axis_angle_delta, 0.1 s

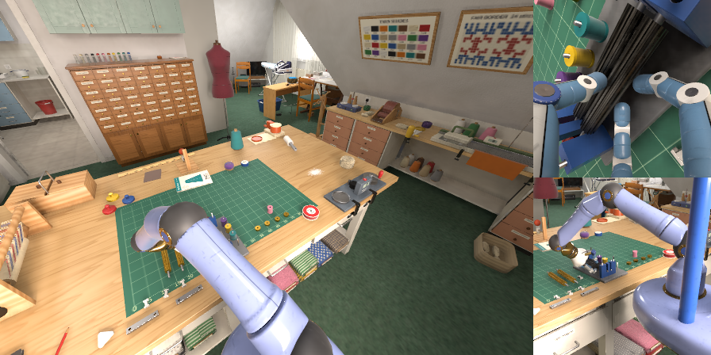R 566 52 43, 5 -75 -66, -4 65 -76, 30, tips 0 -26 146, 18 11 145, -19 11 144. Camera 14 106 750, 68 -42 -60, -52 -85 0

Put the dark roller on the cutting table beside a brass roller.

position: 0.0 0.0 0.0; gripper: 4.0; thumb: 0.0 -0.2 0.1; index: 0.6 0.3 0.2; middle: -0.5 0.3 0.2
